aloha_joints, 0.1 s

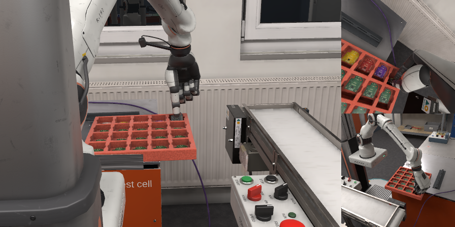R joints 23 44 74 -12 55 -34, 691 -243 793, -38 0 -92, 92 -10 -38, 0, tips 22 55 177, 23 76 179, 9 62 97, -14 59 86, -31 57 78. Torso joints 430. Base. Camera -534 -179 1190, 95 -3 -31, -4 -100 -2
[0.394, 0.769, 1.298, -0.201, 0.959, -0.592, 0.00, 0.022, 0.055, 0.177, 0.023, 0.076, 0.179, 0.009, 0.062, 0.097, -0.014, 0.059, 0.086, -0.031, 0.057, 0.078, 0.430, 0.000, 0.000, 0.000]

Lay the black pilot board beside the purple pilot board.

[0.391, 0.774, 1.284, -0.206, 0.969, -0.591, 0.00, 0.022, 0.051, 0.177, 0.022, 0.081, 0.179, 0.009, 0.062, 0.098, -0.015, 0.058, 0.086, -0.030, 0.057, 0.078, 0.430, 0.000, 0.000, 0.000]
